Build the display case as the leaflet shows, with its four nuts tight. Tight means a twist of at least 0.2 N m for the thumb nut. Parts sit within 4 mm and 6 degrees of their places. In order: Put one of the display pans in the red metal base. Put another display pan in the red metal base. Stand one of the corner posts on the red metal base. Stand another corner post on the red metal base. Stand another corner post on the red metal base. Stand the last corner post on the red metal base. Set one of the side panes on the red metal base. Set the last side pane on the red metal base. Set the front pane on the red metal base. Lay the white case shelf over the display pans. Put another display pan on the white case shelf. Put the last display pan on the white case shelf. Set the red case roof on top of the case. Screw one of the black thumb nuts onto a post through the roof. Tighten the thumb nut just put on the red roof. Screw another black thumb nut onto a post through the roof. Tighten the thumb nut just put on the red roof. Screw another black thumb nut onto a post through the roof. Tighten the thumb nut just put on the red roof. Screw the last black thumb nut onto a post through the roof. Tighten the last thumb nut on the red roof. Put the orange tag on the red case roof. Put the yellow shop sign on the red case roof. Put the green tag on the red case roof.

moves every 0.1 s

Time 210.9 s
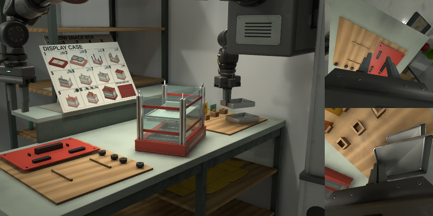C513 R569588662500600500591500541002e620484671 L395562519500600500415500553040e446472489

R478470475500510500500
R482464476500511500500
R488459478500513499500
R493456479500514499500
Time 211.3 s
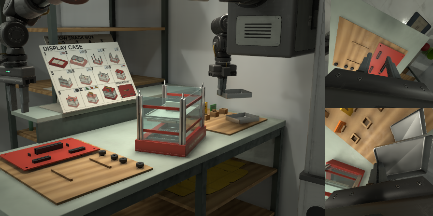C513 R563574653500600500597500525002e614478672 L395562519500600500415500553040e446472489

R496455480500515500500e494474500 Le499500500
R496456481499514500500e492466498
R494461481499513500500e487464496
R489467481500512499500e480465495
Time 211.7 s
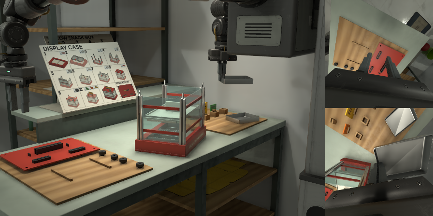C513 R561557645499600500600501507002e611466671 L395562519500600500415500553040e446472489

R483475480500510499500e473473493
R478481479500509499500e470481493
R474488477499508500500e466489491
R471492476499507500500
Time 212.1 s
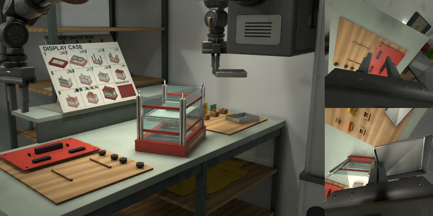C513 R552550637500600500600500494002e600458668 L395562519500600500415500553040e446472489

R469497475500506500500
R467499475500505500500
R466500475500505500500
R464500474500505500500
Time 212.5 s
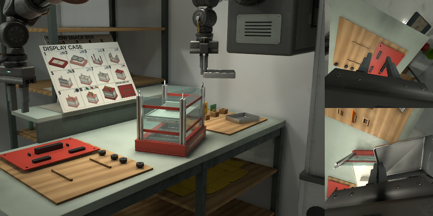C513 R539550627500600500599500487002e584457663 L395562519500600500415500553040e446472489

R464500473500505500500
R464499472500504501500e461497477
R465500472500505501500e462490473
R466502473500505500500e463490471
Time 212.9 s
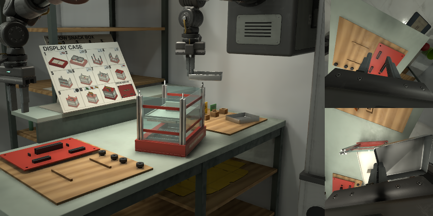C513 R524550616500600500598500480002e568456654 L395562519500600500415500553040e446472489

R466501474500505500500e466496472
R465500474500505500500e468501473
R465500475500505500500e470503472
R464501474500505500500e470504470
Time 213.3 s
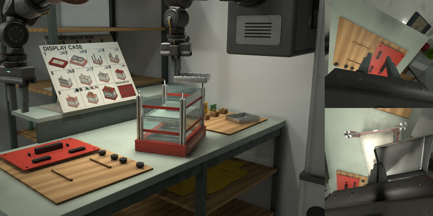C513 R512550607501600500597500474002e554455643 L395562519500600500415500553040e446472489

R464501474500505501500e471505469
R464500474500504501500e473504468
R467501477500504501500
R471501481500504500500
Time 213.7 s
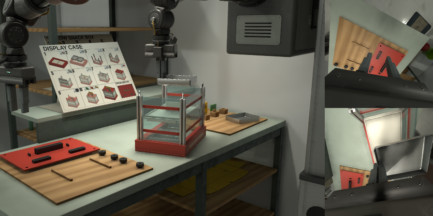C513 R497551596500600500595500467002e544457630 L395562519500600500415500553040e446472489

R477501485500503500500
R483504487500502500500
R489508490500502500500
R492512493
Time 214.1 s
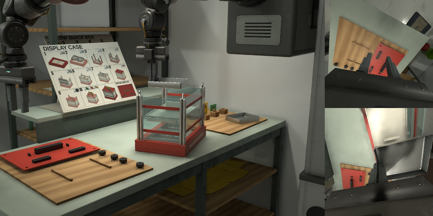C513 R490553592501600500593500464002e538460622 L395562519500600500415500553040e446472489

R496515497
R499518500
R500515501
R501510500
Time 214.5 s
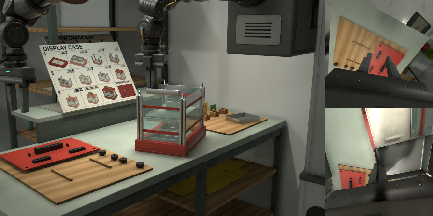C513 R489560591500600500593500464002e537465620 L395562519500600500415500553040e446472489

R501505500
hold
hold
hold
R500504500
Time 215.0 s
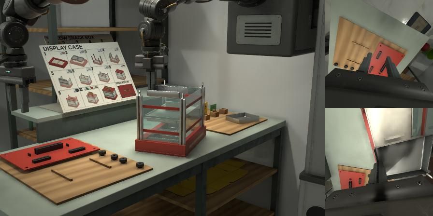C513 R489561591500600500593500464002e537466620 L395562519500600500415500553040e446472489

R500508499
R501513498
R501515498
R501517499
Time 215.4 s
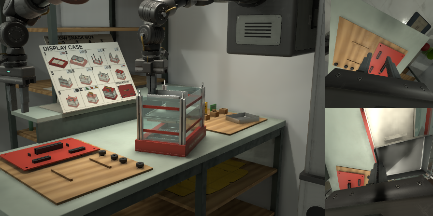C513 R489564591501600500593500464002e536469620 L395562519500600500415500553040e446472489

R500516500
R500517500
R500517500
R501517500
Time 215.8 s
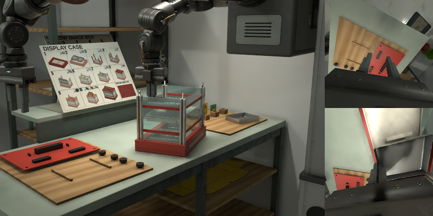C513 R489572591501600500593500464002e535474619 L395562519500600500415500553040e446472489

R500515500e499509497
R499512499e499506496
R500509499e499506497
R499507500e501504498
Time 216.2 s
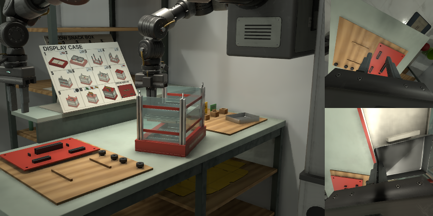C513 R489577591500600500593500464002e535478618 L395562519500600500415500553040e446472489

R500506500
R500504500
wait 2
R501500500
hold
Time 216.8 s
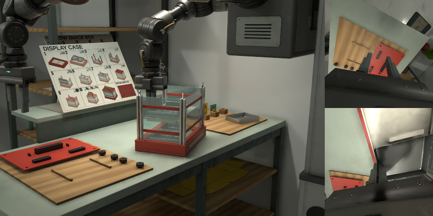C513 R489579591500600500593500464002e535479617 L395562519500600500415500553040e446472489

hold
R501500501
R502500501
hold
hold
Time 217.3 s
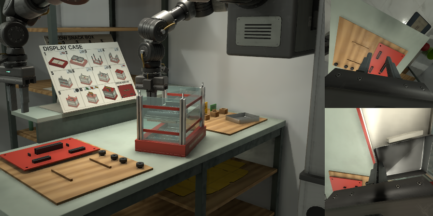C513 R489579591500600500593500464002e535479618 L395562519500600500415500553040e446472489

hold
R500500500500500500518
hold
hold
hold
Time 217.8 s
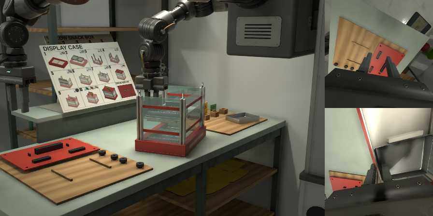C513 R489579591500600500593500464020e535479618 L395562519500600500415500553040e446472489

hold
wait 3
R501494500
R501487500500500500504
R500479500
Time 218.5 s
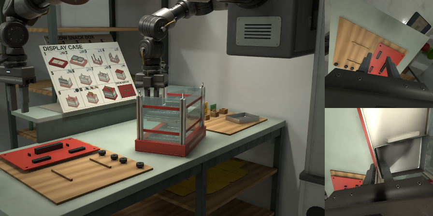C513 R489576591500600500593500464021e535477618 L395562519500600500415500553040e446472489

R500474500
R499467500
R499464500e502472503
R499464500e503472503
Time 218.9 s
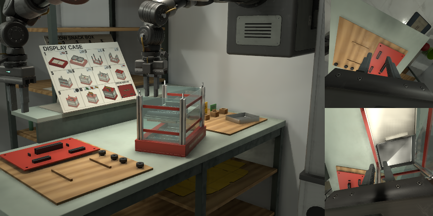C513 R489563591500600500593500464024e536469620 L395562519500600500415500553040e446472489

R501467502500500500500e504475504
R504474503500500500503e505481506
R506478505
R512486508500499500500
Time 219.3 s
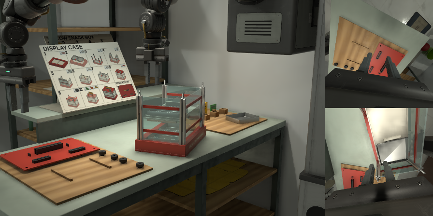C513 R490554592500600500593500464026e538460622 L395562519500600500415500553040e446472489

R518492511500497500500
R523496516500496500497
R527499519500496500500
R533500524499496499500
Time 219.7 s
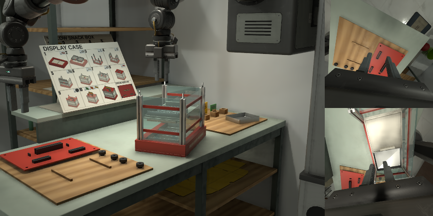C513 R500552599499600500595501469024e544458631 L395562519500600500415500553040e446472489

R537500527500495499500
R540500530500494500500e531494534
R541501530500494500500e533494533
R542502530500494499500e535496532
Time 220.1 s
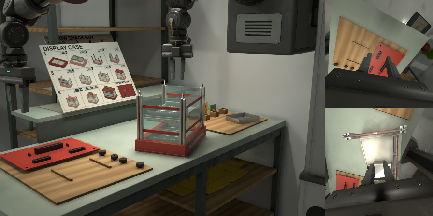C513 R516552610500600500597500476024e556456644 L395562519500600500415500553040e446472489

R541502529500495499500e536498530
R541502529500495499500e538498529
R541500529500494500500e540498527
R541501530500494500500e542498526
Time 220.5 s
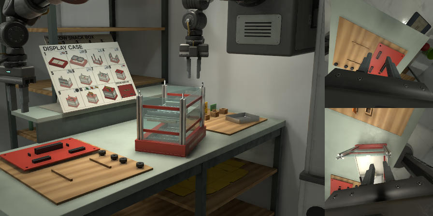C513 R532552622500600500599500484024e571455656 L395562519500600500415500553040e446472489

R541502530500494500500
R541501531500494499500
R540501531500494499500
R536502529500494500500
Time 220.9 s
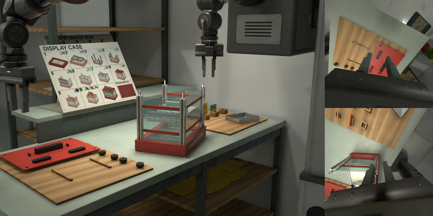C513 R547553634500600500600500492024e589455665 L395562519500600500415500553040e446472489

R533505526500493500500
R528511523500492500500e533506510
R522517522500491500500
R517524521500490500500
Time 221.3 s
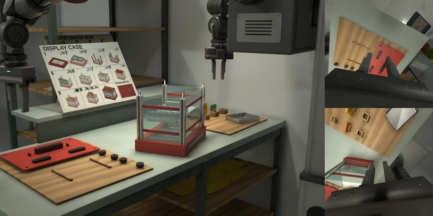C513 R557557642500600500600500502024e603458669 L395562519500600500415500553040e446472489

R514530519500488499500
R510537520501486500500e511528504
R508541521501485500500e511533504
R508543522500484500500
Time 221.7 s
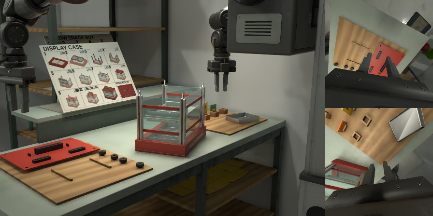C513 R562573651500600500597500523024e608469671 L395562519500600500415500553040e446472489

R510539522500485500500
R513534521500486501500
R515528520501488501500e519522501
R519523520501491501500e522518501
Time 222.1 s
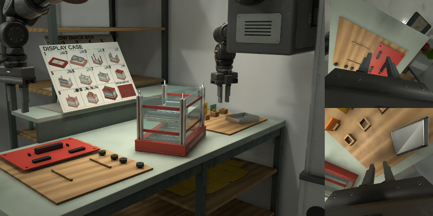C513 R567586659500600500592500540024e613478671 L395562519500600500415500553040e446472489

R522519521500493500500e522514500
R523515522500494500500e520507500
R521513521500494500500
R518513517500495500500
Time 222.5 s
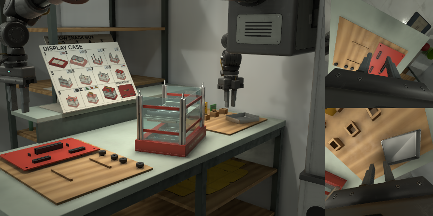C513 R576592668500600500588500548024e621482671 L395562519500600500415500553040e446472489

R514511513500496500500
R509513508e510512498
R505514505501499500500
R503513503
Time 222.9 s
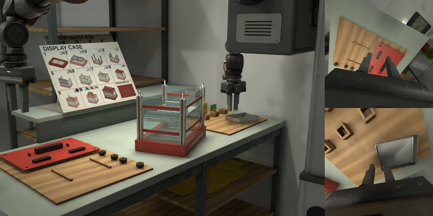C513 R579597671501600500586499551024e624486671 L395562519500600500415500553040e446472489

R501510501
R500506500
R500502500
hold
hold
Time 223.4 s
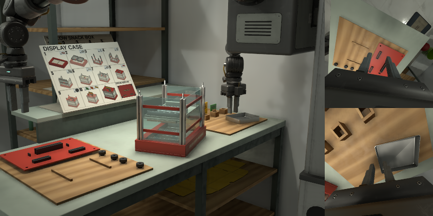C513 R579600671501600500586499551024e624488671 L395562519500600500415500553040e446472489

R500505499
R500510499
R500512499
R500512500
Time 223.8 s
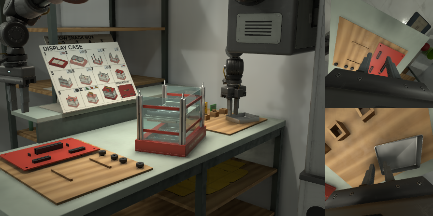C513 R579603671500600500586499551024e623489670 L395562519500600500415500553040e446472489

R500512500
R499512500
R499510500
R499508501
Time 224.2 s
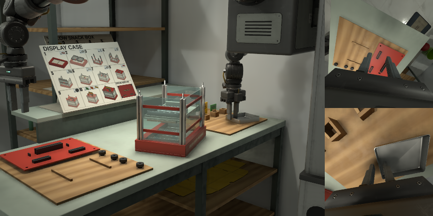C513 R579607671501600500586499551024e621492670 L395562519500600500415500553040e446472489

hold
hold
hold
R500500499500500500476
hold
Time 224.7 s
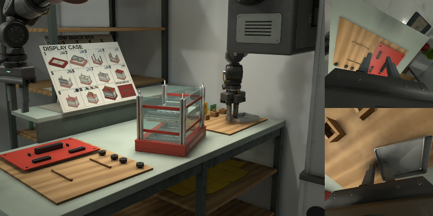C513 R579608671500600500586499551024e620493670 L395562519500600500415500553040e446472489

hold
hold
hold
hold
R501494500
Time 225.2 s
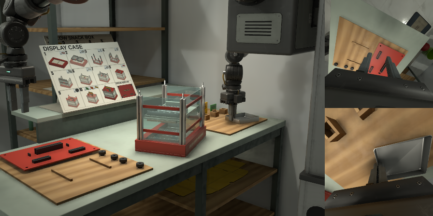C513 R579608671500600500586499551002e620493670 L395562519500600500415500553040e446472489

R501488500
R500483499500501500500
R498482498
R494482495500502500500
